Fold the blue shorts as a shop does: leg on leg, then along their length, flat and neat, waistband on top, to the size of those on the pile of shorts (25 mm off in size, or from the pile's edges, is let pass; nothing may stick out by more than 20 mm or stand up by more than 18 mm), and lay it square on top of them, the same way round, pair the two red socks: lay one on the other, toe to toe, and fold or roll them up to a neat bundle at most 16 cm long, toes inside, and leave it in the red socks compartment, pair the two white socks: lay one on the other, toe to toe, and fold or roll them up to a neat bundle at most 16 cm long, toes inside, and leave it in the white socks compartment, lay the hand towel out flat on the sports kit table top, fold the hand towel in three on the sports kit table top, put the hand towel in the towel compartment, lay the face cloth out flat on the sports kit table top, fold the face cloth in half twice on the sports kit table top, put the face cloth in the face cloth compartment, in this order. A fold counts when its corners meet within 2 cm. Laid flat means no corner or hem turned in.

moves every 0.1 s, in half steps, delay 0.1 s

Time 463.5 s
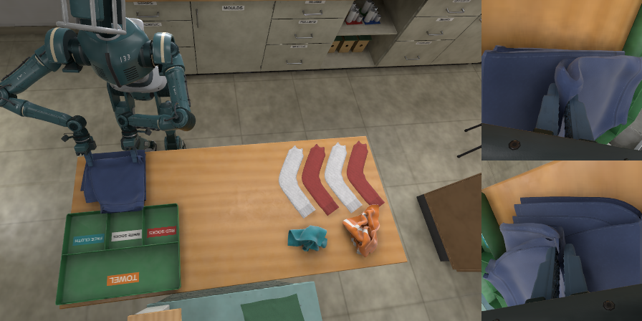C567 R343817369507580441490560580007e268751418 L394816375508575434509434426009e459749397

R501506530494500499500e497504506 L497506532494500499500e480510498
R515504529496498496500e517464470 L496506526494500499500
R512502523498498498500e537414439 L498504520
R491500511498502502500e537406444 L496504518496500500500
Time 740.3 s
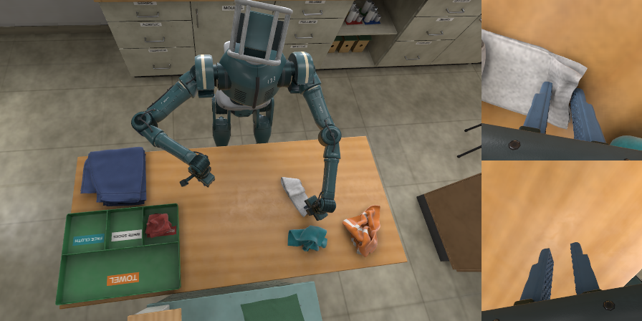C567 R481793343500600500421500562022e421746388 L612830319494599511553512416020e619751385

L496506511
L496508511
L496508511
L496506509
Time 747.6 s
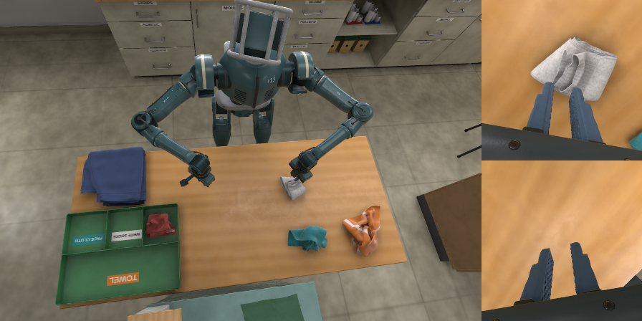C567 R481793343500600500421500562022e421745388 L592805354500600500553500415020e647733403

hold
L502500500500500500500
hold
L500500500
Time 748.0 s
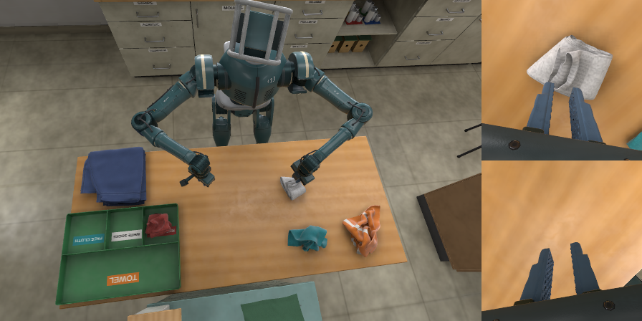C567 R481793343500600500421500562022e421745388 L593804352499600502553502415020e647733402

L502500498502500502536
L510506488509500504500
L520512474516500509500
L525520467523500514500
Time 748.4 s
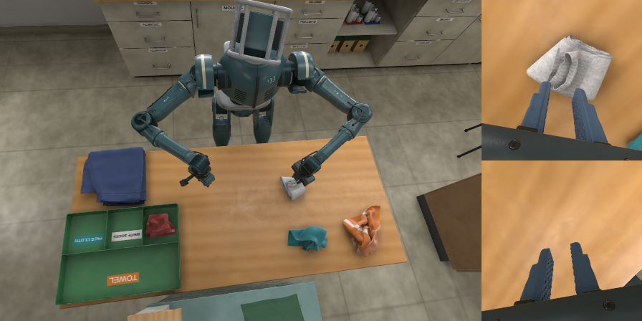C567 R481793343500600500421500562022e421745388 L594805351498600505553505415032e646733402

L526528465529500517500
L522538466532500519500
L515544469530500519500
L510540478523498516500
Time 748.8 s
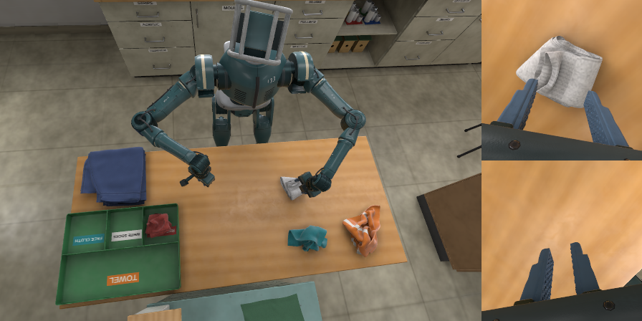C567 R481793343500600500421500562022e421745388 L599811344486596525551529419056e640739396

L508532488516498511500
L505516495
hold
L502500500500500500500
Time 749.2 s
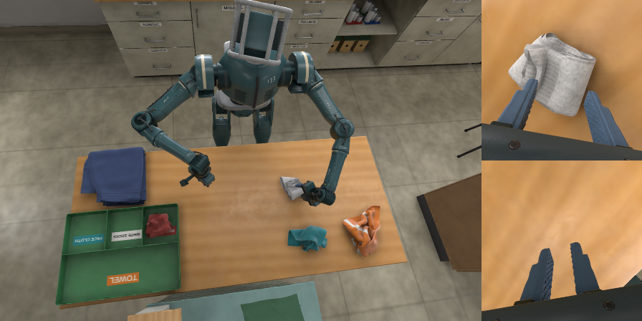C567 R481793343500600500421500562022e421745388 L601817341477590537548544424056e631746390

hold
hold
L500506498
L500514498
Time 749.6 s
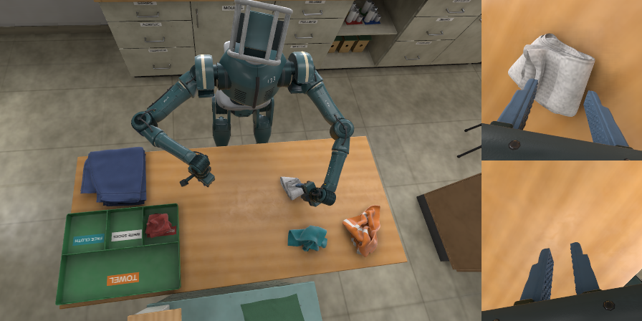C567 R481793343500600500421500562022e421745388 L601817341477590537548544424056e631746390

L498522498
L498524498500502498500
L498524498
L498524500
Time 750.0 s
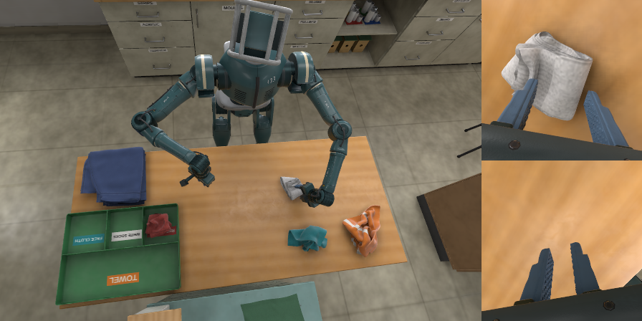C567 R481793343500600500421500562022e421745388 L601821340478590537548544424056e629748390

L500522500
L502514500
L500508500
hold
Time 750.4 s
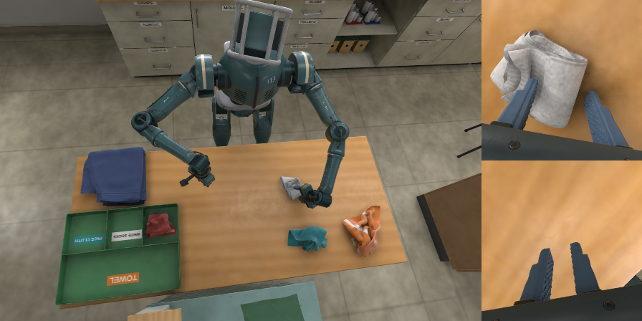C567 R481793343500600500421500562022e421745388 L601826340478590537548543424056e628751389

L500500500
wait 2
L500502500
L500504502
L498504502
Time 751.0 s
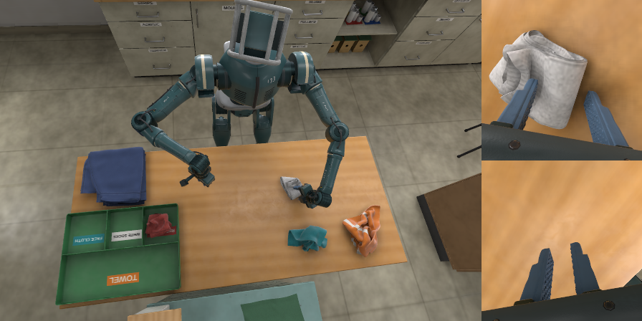C567 R481793343500600500421500562022e421745388 L601826340478590537548543424056e627751389

L498504502
L498506502
L498506502500500500500
hold
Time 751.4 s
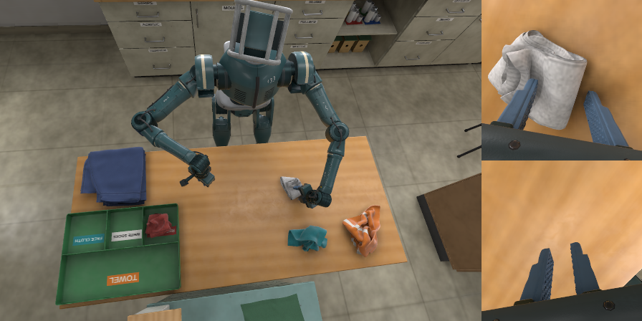C567 R481793343500600500421500562022e421745388 L600826340478590537548543423056e628751389

L498504502
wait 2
L497504505500500502460
L496504509500500502460
L494502511502500500460
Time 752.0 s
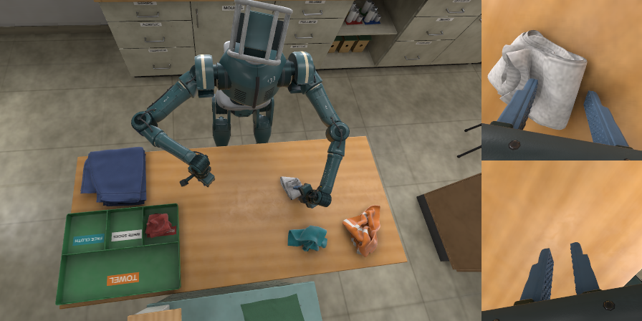C567 R481793343500600500421500562022e421745388 L600826340478591536548542423056e628751390

L494500509500500500460
L494500509500500500490
L494500511500500500490
L494500511500500500490
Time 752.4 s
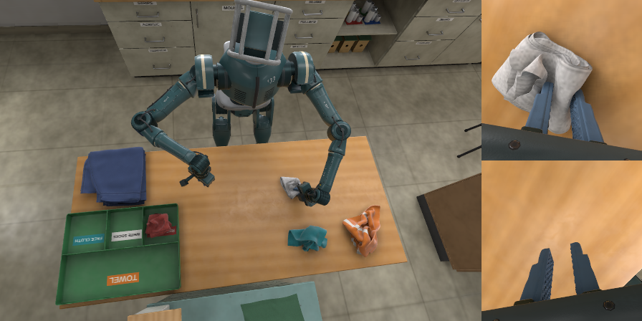C567 R481793343500600500421500562022e421745388 L599827343478590537548543423023e630751391

L494500509500500500490
L495502507500500500493
L497504505500500500494
L498504502500500500494
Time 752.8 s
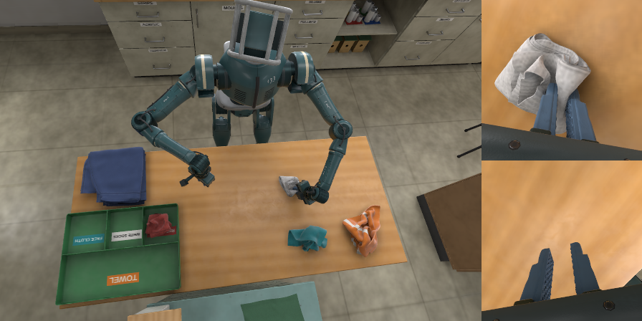C567 R481793343500600500421500562022e421745388 L598826345478590537548543423011e632750392

L500504502500500500495
L500504500500500500495
hold
hold
hold
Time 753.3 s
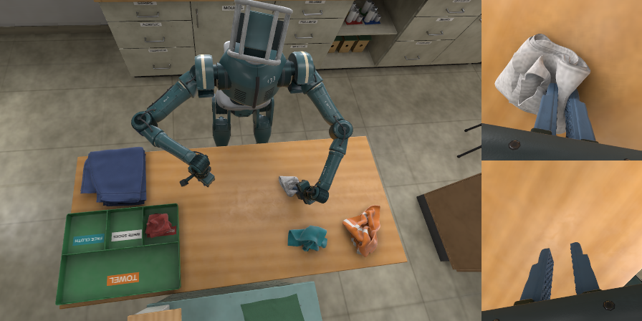C567 R481793343500600500421500562022e421745388 L598826345478590536548543423011e632750392

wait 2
L498490502
L497476505502500500500
L497462509
L496452511
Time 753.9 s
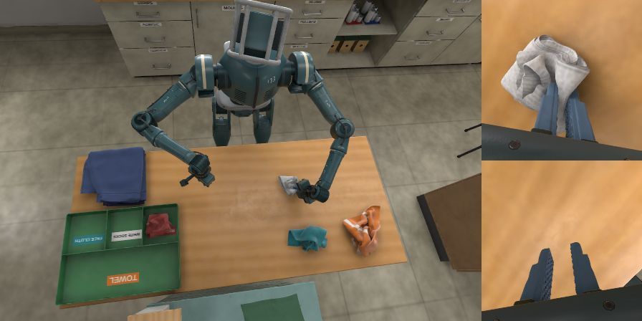C567 R481793343500600500421500562022e421745388 L597823345478590537548543424010e633749392

L495446515
L491444516498500500500
L490450512498496500500
L489456504498490498500
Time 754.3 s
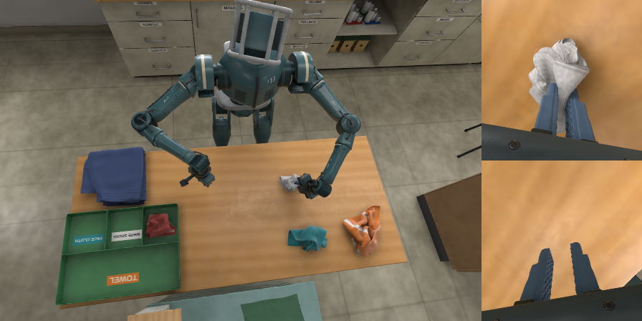C567 R481793343500600500421500562022e421745388 L596812348478591536548542423010e638743395

L485462497500482498500
L482466491500476498500
L479466485498472498500
L478468482497472496500
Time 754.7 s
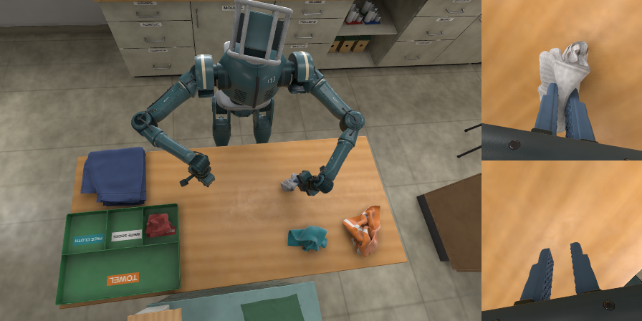C567 R481793343500600500421500562022e421745388 L593804347475592531559540430010e640739396

L476470480497472496500
L472472479498472498500
L470474479498472498500
L469476477498474498500
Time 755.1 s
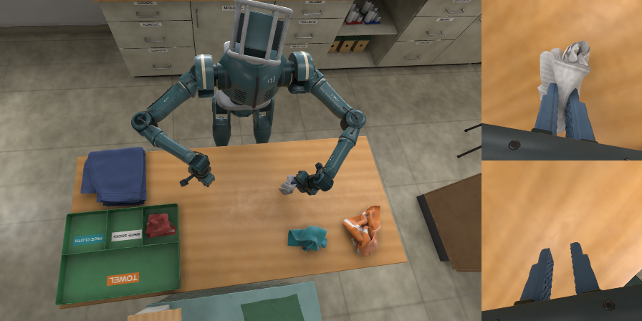C567 R481793343500600500421500562022e421745388 L588798344472593525572538441010e640736396

L469476477497474496500
L469480477497472496500
L469482477499472496500
L471484477500472498500
